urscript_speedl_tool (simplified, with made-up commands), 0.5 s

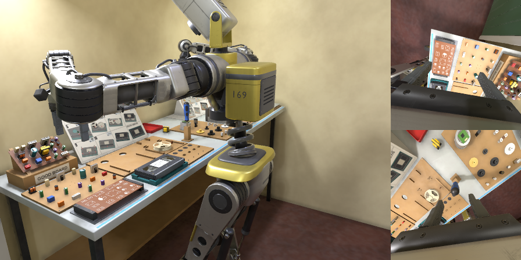R -49 240 1440, 0 100 0, 89 0 46, 59. L -371 260 826, 0 100 0, -84 0 54, 110. Base. Camera 1304, -1 30 95, 100 2 0

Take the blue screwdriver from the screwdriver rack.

right: speedl(in_tool([-0.002, -0.004, 0.053, -0.01, 0.02, 0.00]), a=5)
right: rq_move(126)
left: speedl(in_tool([0.000, 0.000, 0.000, 0.00, 0.00, 0.00]), a=5)
left: rq_move(0)
set_base([0.000, 0.000, 0.000])
